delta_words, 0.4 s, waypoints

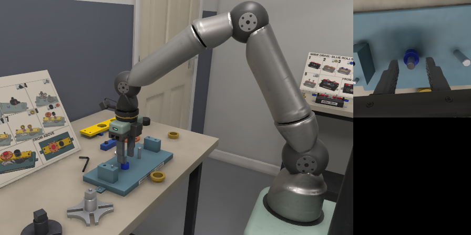R -123 437 859, 0 100 0, 44 0 90, 40. Camera 1360, 3 33 94, 100 -8 0

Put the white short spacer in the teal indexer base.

R left 16 up 33 away 43 ccw 1
